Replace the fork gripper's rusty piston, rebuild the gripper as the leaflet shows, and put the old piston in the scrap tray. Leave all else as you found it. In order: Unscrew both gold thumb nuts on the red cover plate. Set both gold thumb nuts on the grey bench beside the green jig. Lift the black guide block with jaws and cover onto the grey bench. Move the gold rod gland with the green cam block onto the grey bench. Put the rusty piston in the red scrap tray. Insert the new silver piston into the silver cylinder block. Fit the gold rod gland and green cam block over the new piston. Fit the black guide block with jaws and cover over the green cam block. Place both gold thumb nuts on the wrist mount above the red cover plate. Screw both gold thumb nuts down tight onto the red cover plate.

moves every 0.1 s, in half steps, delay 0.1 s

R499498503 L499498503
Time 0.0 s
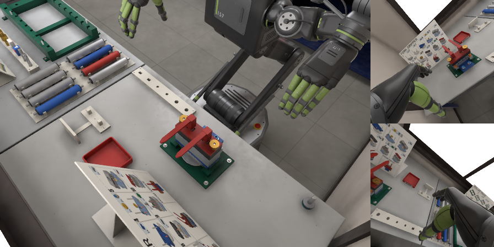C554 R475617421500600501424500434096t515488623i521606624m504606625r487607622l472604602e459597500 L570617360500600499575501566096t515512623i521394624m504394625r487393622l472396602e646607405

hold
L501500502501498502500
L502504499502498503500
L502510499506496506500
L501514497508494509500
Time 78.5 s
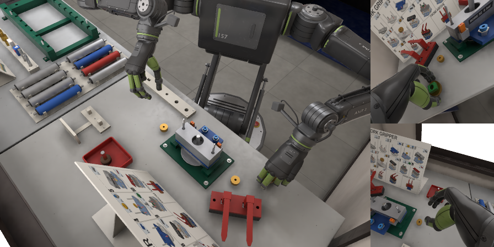C554 R479647387531590470430500428029t515525624i524569625m507569625r490540566l478539560e425621469 L566683339500600500569500572045t515484625i524424625m506424625r490460566l478461559e651637389

Lt500496500i500505500m500504500
Lt500496500i500505500m500504500
Lt500501500i500505500m500504500
Lt500499500i500501500m500499500
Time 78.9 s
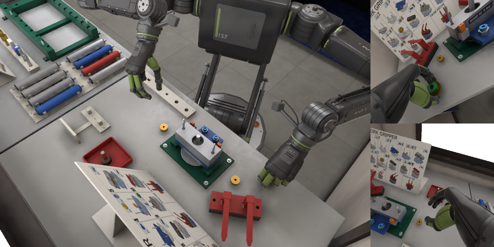C554 R479647387531590470430500428029t515525624i524569625m507569625r490540566l478539560e425621469 L566683339500600500569500572038t515482625i524429626m506429625r490460566l478461559e651637389

Lt501492498i499503499m500502499r500500499
Lt501484497i499505498m500504498r500500497l501499498
Lt501482496i499508498m500507498
L499498503t501484497r500500497l501499497
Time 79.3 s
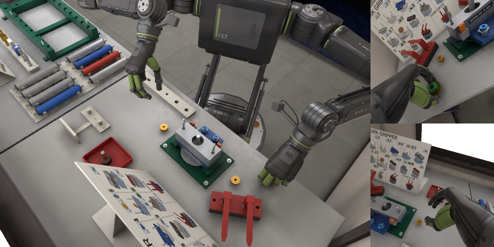C554 R479647387531590470430500428029t515525624i524569625m507569625r490540566l478539560e425621469 L566683339500600500569500572035t515479624i524429625m506429625r490460563l479460557e651637389

Li499509498r500500497
Lr500500497l500500498
Lr500500497l500500498
hold
Lr500499497l500499498
L501492502
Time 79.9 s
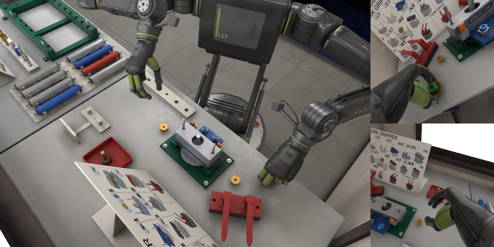C554 R479647387531590470430500428029t515525624i524569625m507569625r490540566l478539560e425621469 L566683339500600500569500572035t515479624i524429625m506429625r490460559l479460554e651637389

L501482502r500499498l500499498
L500470500
L499458503
L498448501r500499499l500499499
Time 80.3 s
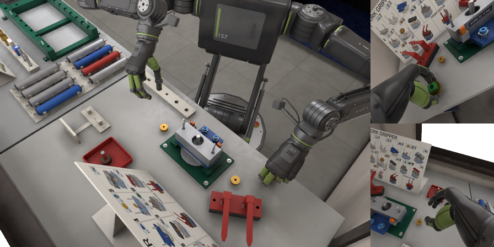C554 R479647387531590470430500428029t515525624i524569625m507569625r490540566l478539560e425621469 L566680339500600500569500572035t515479624i524429625m506429625r490459557l478459552e651636389

L497440502
L489430504e489472493
L474426511r499499499e475464485
L456426516
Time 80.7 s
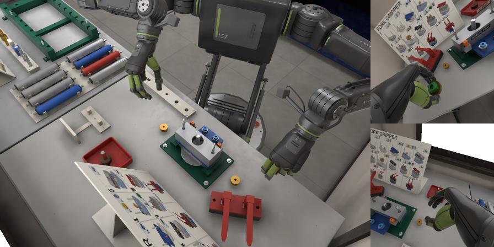C554 R479647387531590470430500428029t515525624i524569625m507569625r490540566l478539560e425621469 L564666340500600500569500572035t515479624i524429625m506429625r490458556l478458551e648629387

L435430524
L421438531
L413442533
L412454531e425462475
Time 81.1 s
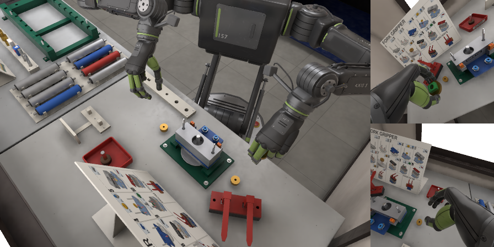C554 R479647387531590470430500428029t515525624i524569625m507569625r490540566l478539560e425621469 L549652345500600500569500572035t515479624i524429625m506429625r490458556l478458551e635622381

L409466535500502500500
L413480533
L418488530
L425496530
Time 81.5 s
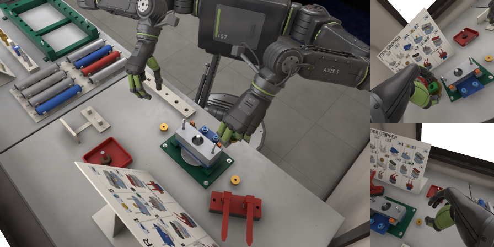C554 R479647387531590470430500428029t515525624i524569625m507569625r490540566l478539560e425621469 L529646352501600500570500572035t515479624i524429625m506429625r490458556l478458551e618617377

L433498528
L443504522e450490497
L456516516
L474526511
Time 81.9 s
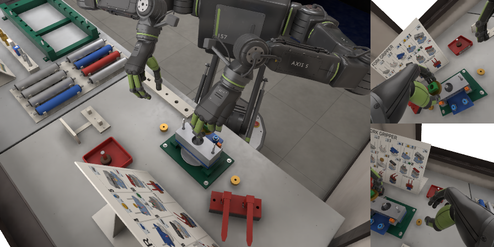C554 R479647387531590470430500428029t515525624i524569625m507569625r490540566l478539560e425621469 L516646357501600500570499572035t515479624i524429625m506429625r490458556l478458551e608615376

L490532506
L499528503
L504520502
L504512502
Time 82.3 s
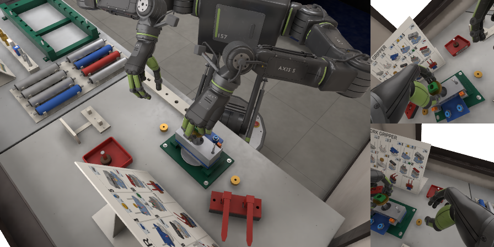C554 R479648387531590470430500428029t515525624i524569625m507569625r490540566l478539560e425621469 L512653358500600500570500572035t515479624i524429625m506429625r490458556l478458551e605618375

L503504501
hold
hold
hold
hold
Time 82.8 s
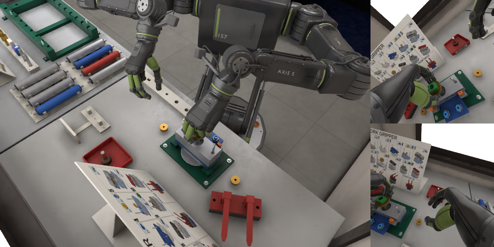C554 R479648387531590470430500428029t515525624i524569625m507569625r490540566l478539560e425621469 L512655358500600500570500572035t515479624i524429625m506429625r490458556l478458551e605619375

hold
L505498501
hold
L503496501
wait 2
L503498501
L503500501
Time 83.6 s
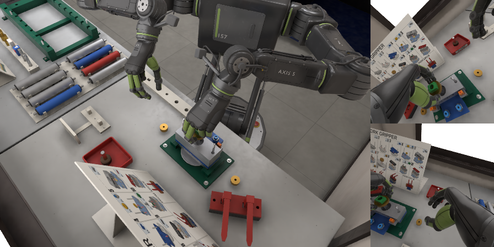C554 R479648387531590470430500428029t515525624i524569625m507569625r490540566l478539560e425621469 L513655358500600500570500572035t515479624i524429625m506429625r490458556l478458551e606619375

L503504501
L504506502
L504508502
L501508502
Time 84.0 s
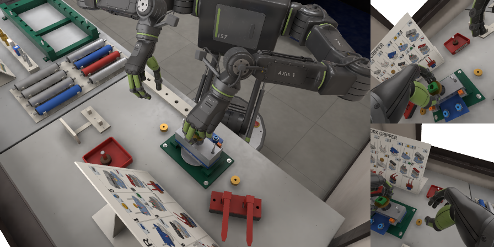C554 R479648387531590470430500428029t515525624i524569625m507569625r490540566l478539560e425621469 L513657358500600500570500572035t515479624i524429625m506429625r490458556l478458551e606620375

L501506502500502500500t503484497m499507498r500499500
L501506502
L503506501
L503506501
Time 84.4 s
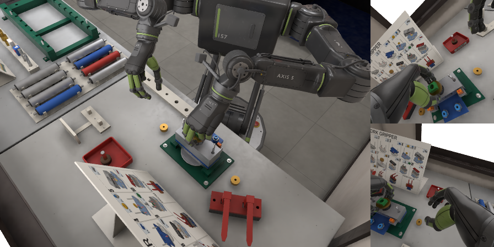C554 R479648387531590470430500428029t515525624i524569625m507569625r490540566l478539560e425621469 L513659358501600500570500571035t516479624i524429625m506430625r490457556l478458551e606621375

L503506501
L501506502t500484497
L501506502
L502508503
